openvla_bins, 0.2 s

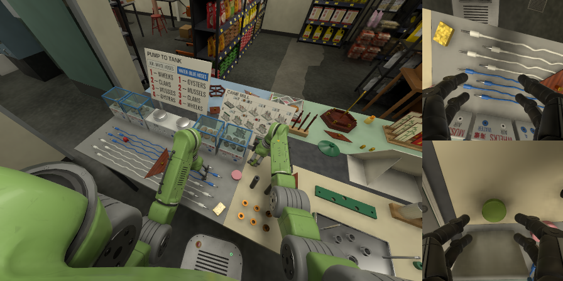R 250 97 869, -19 53 83, -43 71 -56, 72, tips 19 -44 147, 18 44 147, -18 44 146, -18 -44 146. L -80 153 710, 0 61 79, -97 -19 15, 80, tips 18 48 146, 18 -48 146, -18 -48 147, -18 48 147. Base. Camera 1656, 0 -61 -79

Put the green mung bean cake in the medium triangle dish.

125 136 141 129 128 128 146 128 128 128 128 128 128 128 128 128 128 128 128 128 128 128 128 128 128 162 128 128 128 128 128 128 128 128 128 128 128 128 128 128 128
